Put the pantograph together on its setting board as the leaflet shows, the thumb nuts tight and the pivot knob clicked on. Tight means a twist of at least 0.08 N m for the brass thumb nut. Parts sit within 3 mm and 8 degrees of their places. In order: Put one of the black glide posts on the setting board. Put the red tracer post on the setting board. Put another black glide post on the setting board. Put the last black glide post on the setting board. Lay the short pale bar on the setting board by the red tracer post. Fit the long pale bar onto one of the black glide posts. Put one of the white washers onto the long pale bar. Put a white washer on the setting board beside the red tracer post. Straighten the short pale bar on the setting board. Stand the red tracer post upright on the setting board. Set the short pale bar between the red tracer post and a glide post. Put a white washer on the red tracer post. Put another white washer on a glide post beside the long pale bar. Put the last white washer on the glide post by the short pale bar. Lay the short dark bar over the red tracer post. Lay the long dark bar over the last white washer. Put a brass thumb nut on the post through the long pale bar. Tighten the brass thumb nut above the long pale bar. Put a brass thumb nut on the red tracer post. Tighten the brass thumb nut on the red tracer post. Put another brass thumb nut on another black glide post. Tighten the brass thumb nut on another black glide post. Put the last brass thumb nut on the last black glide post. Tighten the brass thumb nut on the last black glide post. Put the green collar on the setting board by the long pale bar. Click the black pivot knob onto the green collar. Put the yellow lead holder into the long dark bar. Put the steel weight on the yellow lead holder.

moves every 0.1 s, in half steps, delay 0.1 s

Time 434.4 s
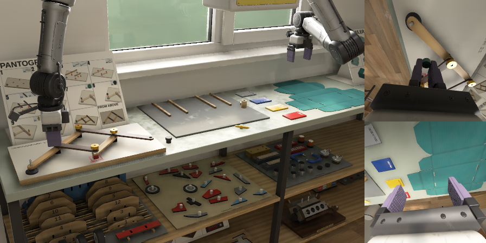C522 R638606706501600502585498552094e658573628 L406628515500600500472500596017e427510543

L459512456500502502500e515550490
L477508476
L491504489
hold
hold
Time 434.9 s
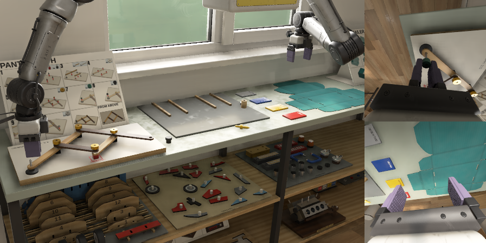C522 R638606706501600502585498552094e658574628 L398630506500600500473500596017e429518542

hold
L500502498
L498506498500500498500
L500510498
L502510502
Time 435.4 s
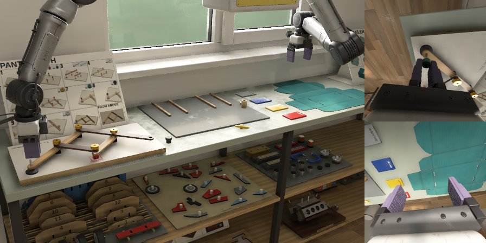C522 R638606707501600502585498552094e658574628 L398631506501600500473500596017e430519542

L504510502
L504510502
L502510500e499512506
L500508500
L498508502
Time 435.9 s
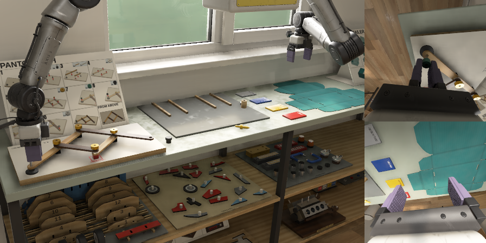C522 R638606706501600502585498552094e658574628 L398634506500600500473500596017e430521542

L500510500
L500510500
L500510500
L500510500e501514508
L500510500
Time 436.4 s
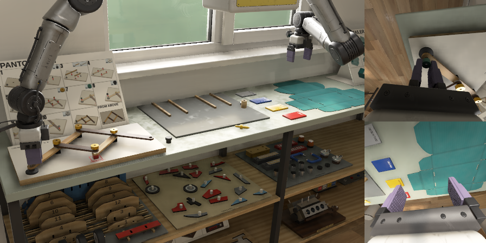C522 R638606707501600502585498552094e658574628 L399636506500600500473500596017e431525543

L500510502
L502510500
L502506500
hold
L500500500
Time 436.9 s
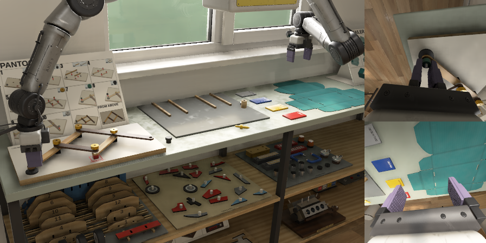C522 R638606706501600502585498552094e658574628 L399638506500600500473500596017e431527543

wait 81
L500500500500500500515
L500500500500500500511
hold
hold
hold
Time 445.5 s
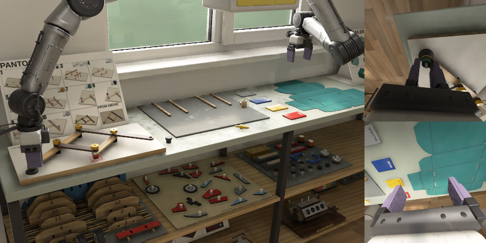C522 R638606707501600502585498552094e658574628 L399638506500600500473500596028e431527543

hold
L500498500
L500492500
L500486500
L498480500
L502478504
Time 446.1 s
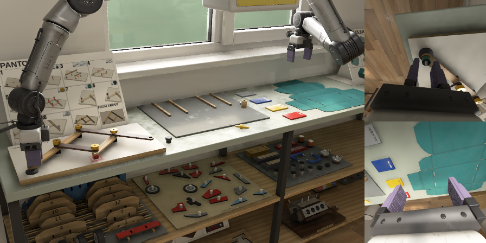C522 R638606707501600502585498552094e658574628 L399635506500600500473500596028e430524543

L505480506
L513484509500502500509
L535482522
L558480538500504500500
L578482554500506500500
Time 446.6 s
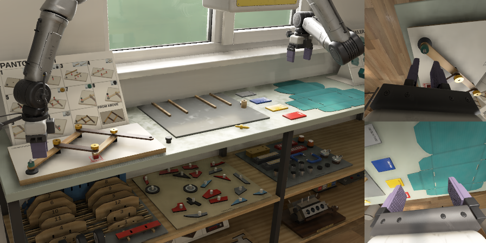C522 R638606706501600502585498552094e658574628 L405630511500600499475501597028e427512544

L589486563500508498500
L585492557500506498500
L570498549500506500500
L563500541
L561500542500504498500
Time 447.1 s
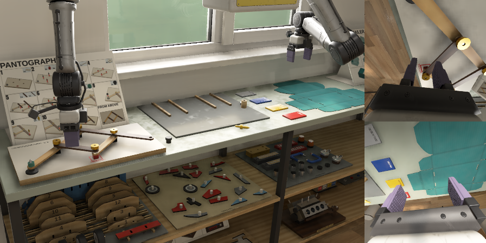C522 R638606707501600502585498552094e658574628 L425628524500600499480501598037e425503546

L559500542500506498500
L557500544502506500500
L559498546502506500500
L570500555500506500500
L582502566500508500500
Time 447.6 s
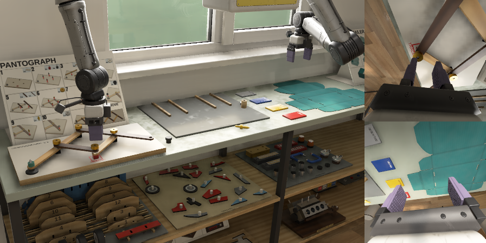C522 R638606706501600502585498552094e658574628 L441628537500600500485500599037e424502546

L598506570500508500500
L609508573500508500500
L612504572500508500500
L611502574500508500500
L609506573500508500500e516576498
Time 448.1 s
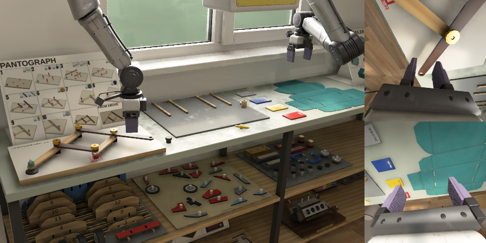C522 R638606707501600502585498552094e658574628 L469629555500600499492501600037e427512544

L606514571500508500500
L591522562500508500500
L576528548500506500500
L552528535500504500500
L530522521
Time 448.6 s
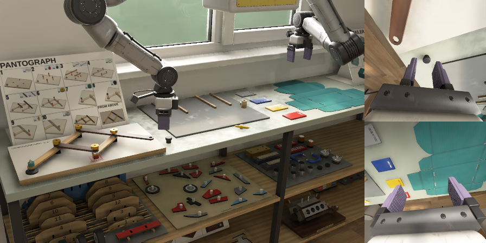C522 R638606707501600502585498552094e658574628 L491635570500600499498501600037e433534545

L513512509500502500500
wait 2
L500500500
hold
L500506500
L500514498
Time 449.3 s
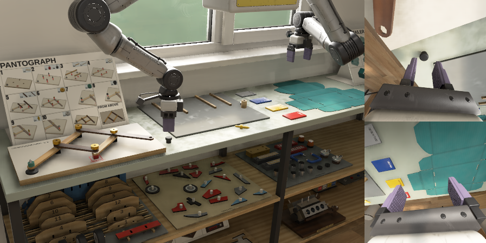C522 R638606707501600502585498552094e658574628 L492636571500600499499501600037e435537546

L502526496502500500500
L502536496
L502540496
L502536500
L500526500
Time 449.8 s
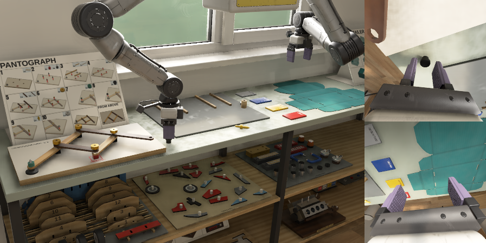C522 R638606707501600502585498552094e658574628 L493644570500600500499500600037e437543546

L500516500
hold
hold
L500500500500500500463
hold
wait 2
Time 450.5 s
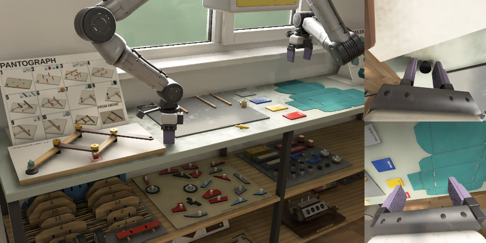C522 R638606707501600502585498552094e658574628 L493647570500600500499500600037e438544546

hold
hold
hold
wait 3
L496494496500502500500
L491486493500506500500
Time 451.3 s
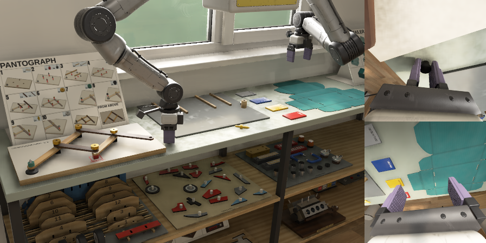C522 R638606707501600502585498552094e658574628 L493647570500600500499500600022e438543546

L476470484500514500500
L459456478500522500500
L442442466500534500500
L433434457500544500500
L420442446500552500500
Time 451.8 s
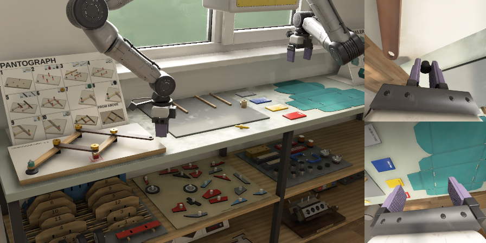C522 R638606707501600502585498552094e658574628 L483636564500600500519500598022e430526545

L407456442500556500500
L397472439500558500500
L392482435500560500500
L392492431500562500500
L396496431498564500500
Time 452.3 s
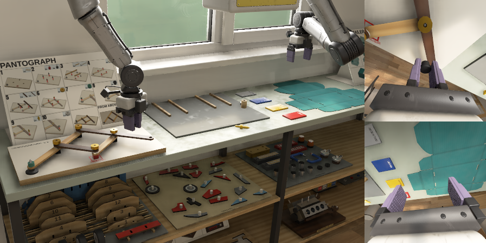C522 R638606707501600502585498552094e658574628 L457628548500600500566500575022e425504546

L404496434498560500500
L411494437500556500500
L423496444500550500500
L436500453500540502500
L446504462500534502500
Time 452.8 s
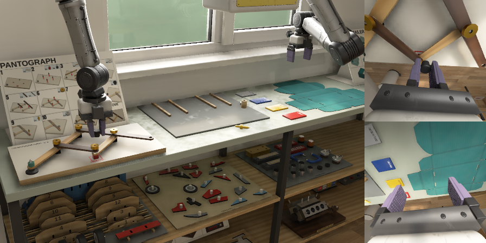C522 R638606706501600502585498552094e658574628 L434627532500600500594500533022e425500546

L448504463500534500500
L446502464500534500500
L443500460500534500500
L443500460500534500500
L439500458500536500500
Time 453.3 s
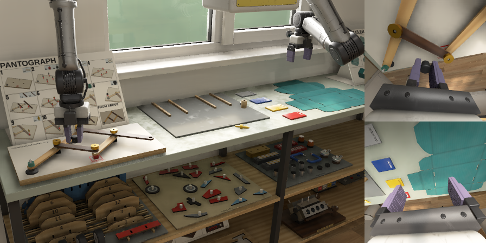C522 R638606707501600502585498552094e658574628 L419627521499600500600501504022e425503545

L422500452500546500500
L405500444500556500500
L409504442498554500500
L428510449498544502500e510568499
L456514465500532502500
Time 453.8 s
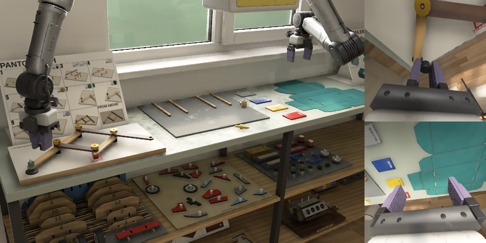C522 R637606706501600502585498552094e658574628 L398628508500600500593500462022e427515545

L474514481500520502500
hold
L496502496500502500500
hold
hold
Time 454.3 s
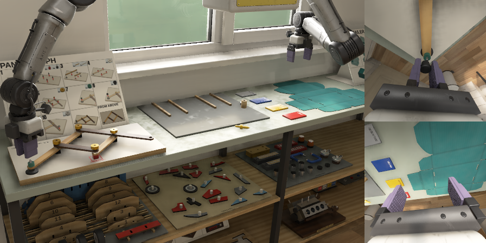C522 R638606707501600502585498552094e658574628 L393630504499600500587501451022e428521545

L504500502
L506500501
L506500501
L506500501
L504500502
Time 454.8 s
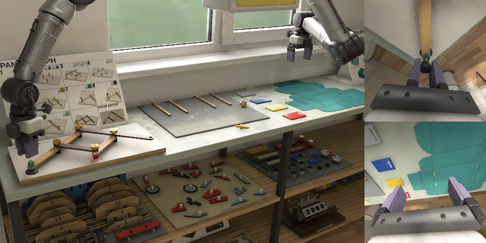C522 R638606707501600502585498552094e658574628 L394630504499600500587501451022e428520545

hold
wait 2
L502504502
L502508504
L502510502
L502510498
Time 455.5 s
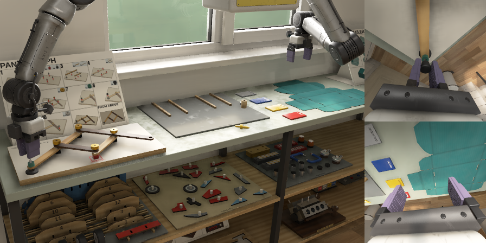C522 R638606707501600502585498552094e658574628 L395631505499600500587501451022e428521545

L500508496498502500500
L500506496
L500508498500500500500
L500508500
L502512500
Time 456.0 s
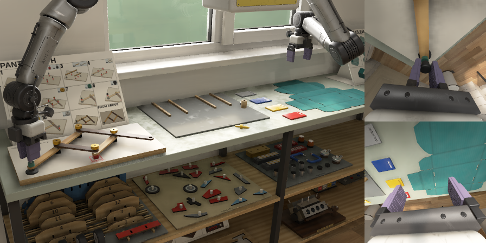C522 R638606707501600502585498552094e658574628 L395632504499600500587501451022e429523545

L502514502
L504512502
L504508502
L504506502
hold
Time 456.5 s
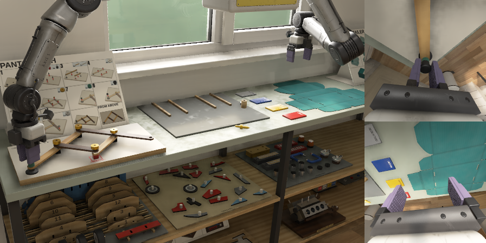C522 R637606706501600502585498552094e658574628 L394634504499600500587501451022e430525545

hold
hold
L504504504
L504502504
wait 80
L502502502500500500500
hold
hold
hold
L500500500
hold
hold
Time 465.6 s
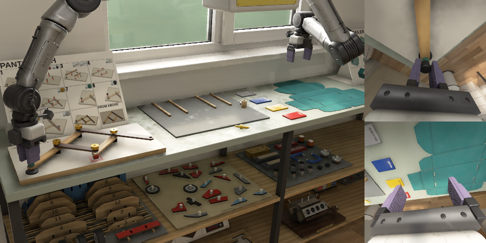C522 R638606706501600502585498552094e658574628 L394634504499600499587500451022e430525545

hold
L500500500500500500514
L500500500500500500512
hold
hold
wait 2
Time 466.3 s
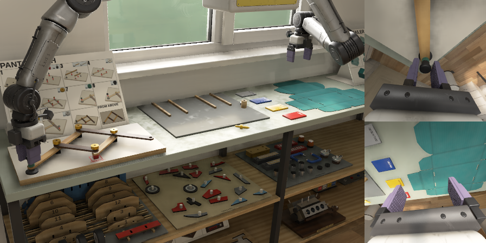C522 R638606707501600502585498552094e658574628 L394634504499600499587500451034e430525545

hold
L502496502
L504490504
L502484502
L500480500
L504480502502498498500
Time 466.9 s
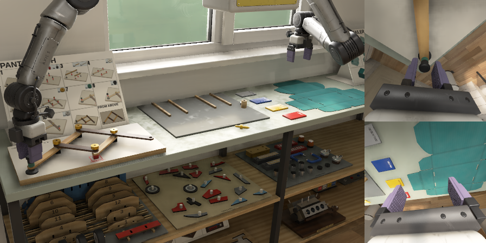C522 R638606707501600502585498552094e658574628 L395632504499600499587501451034e428521545

L509484505502492498483
L522488516504480500500
L537486526506468499500
L554486538510450501500
L570488549514436502500
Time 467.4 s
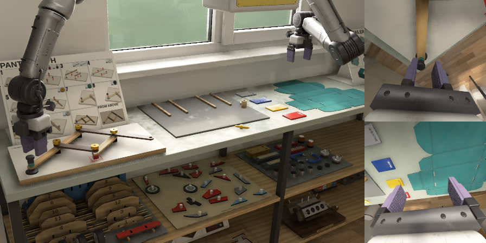C522 R638606707501600502585498552094e658574628 L401628508499600503594501467026e426511545

L580492552516428502500
L580494552517426504500
L580498554517424506500
L584502555517422506500
L584502555517422506500
